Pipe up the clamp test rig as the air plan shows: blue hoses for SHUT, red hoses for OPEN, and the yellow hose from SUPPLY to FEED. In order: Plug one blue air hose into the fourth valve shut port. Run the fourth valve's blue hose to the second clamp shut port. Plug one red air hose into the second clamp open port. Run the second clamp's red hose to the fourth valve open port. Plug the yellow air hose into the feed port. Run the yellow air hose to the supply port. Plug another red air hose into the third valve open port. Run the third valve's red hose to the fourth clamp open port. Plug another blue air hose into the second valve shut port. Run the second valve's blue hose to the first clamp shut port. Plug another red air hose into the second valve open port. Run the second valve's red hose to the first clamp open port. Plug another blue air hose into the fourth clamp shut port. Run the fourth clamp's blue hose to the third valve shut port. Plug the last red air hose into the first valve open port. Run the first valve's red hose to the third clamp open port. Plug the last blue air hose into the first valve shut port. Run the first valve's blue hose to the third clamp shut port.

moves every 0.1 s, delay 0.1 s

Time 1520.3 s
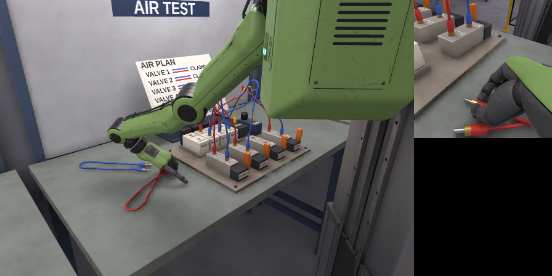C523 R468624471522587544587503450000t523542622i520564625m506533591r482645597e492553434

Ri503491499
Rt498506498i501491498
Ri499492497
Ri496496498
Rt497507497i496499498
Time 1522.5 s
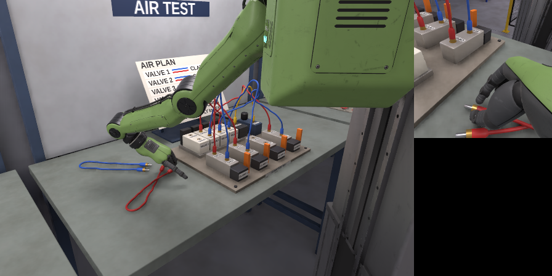C523 R468620471522587544587503450000t519533625i521561625m506533591r482645597e491548434

hold
R500500498
R499501496
R499501494
R498501494
R498501494500501500500
R497501494
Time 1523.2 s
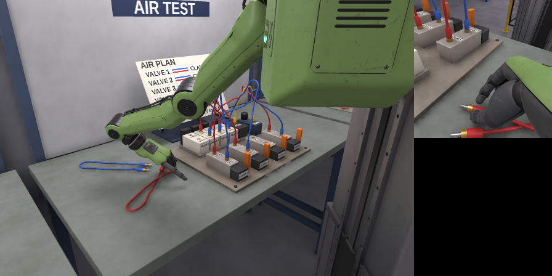C523 R467620469522587544587503450000t519534625i521561625m506533591r482645597e492549433

R497501494
R497500494501501500500
R497500494
R497501494500501500500
R497502495500502500500
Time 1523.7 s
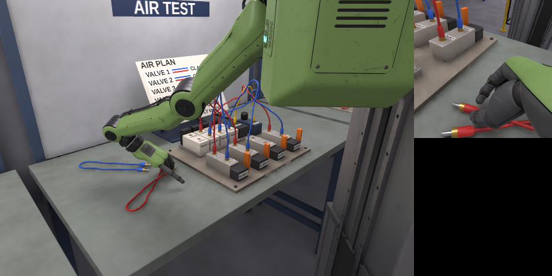C523 R466621466522587544586504449000t519534625i521561625m506533591r482645597e490549431

R498504496500502500500
R498505498500502501500
R499506499500502501500
R499505500499502501500
R500503500499502501500
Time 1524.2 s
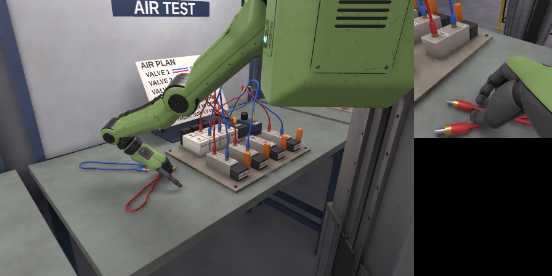C523 R465623464524587543584504446000t519534625i521561625m506533591r482645597e486545430

R499502500
R500502500500501501500
hold
Rt499499499
R501501501499500500500t499500498
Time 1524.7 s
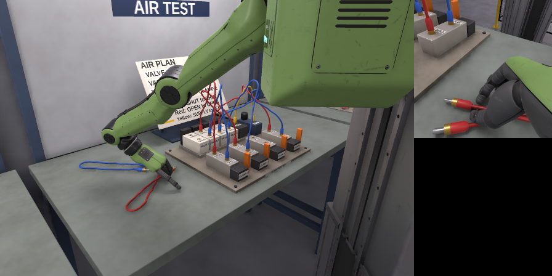C523 R465624464524588542582505444000t520534625i521561625m506533591r482645597e482541430

hold
Rt500501499i501501500
R500501500t500500501
R500501501i501502501
R501501501i500503501
R502501502t500498502
